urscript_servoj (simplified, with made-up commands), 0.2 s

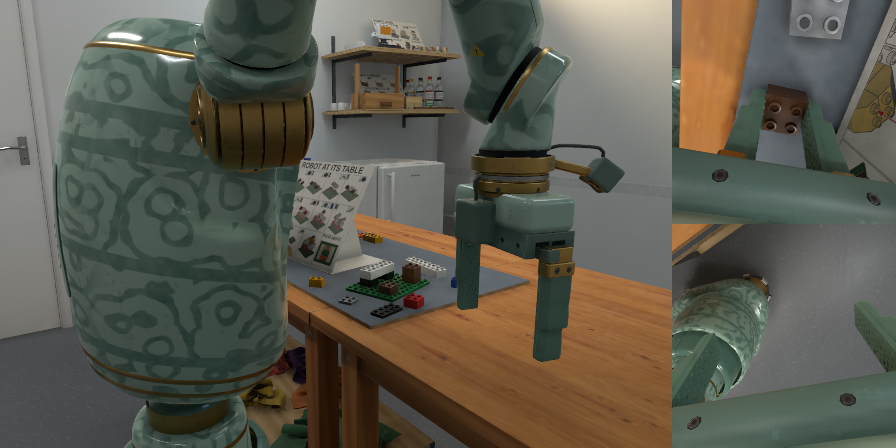R joints 13 137 -23 144 124 -50 46, 294 -373 206, 0 0 -100, 0 -100 0, 110. L joints 66 110 -99 112 -110 54 -82, 231 565 28, 0 0 -100, 94 34 0, 30. Torso joints 257. Base. Camera 21 -745 386, 28 94 -20, 96 -29 -1
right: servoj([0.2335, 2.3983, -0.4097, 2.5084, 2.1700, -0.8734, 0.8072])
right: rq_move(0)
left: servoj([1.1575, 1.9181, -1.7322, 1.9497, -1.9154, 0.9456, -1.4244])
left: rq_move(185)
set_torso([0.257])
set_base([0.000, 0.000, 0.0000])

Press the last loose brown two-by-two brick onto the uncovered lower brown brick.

right: servoj([0.2358, 2.3978, -0.4128, 2.5087, 2.1693, -0.8732, 0.8056])
left: servoj([1.1511, 1.9609, -1.6790, 1.9866, -1.9078, 0.9980, -1.4526])
left: rq_move(207)
set_base([0.000, 0.000, -0.0004])
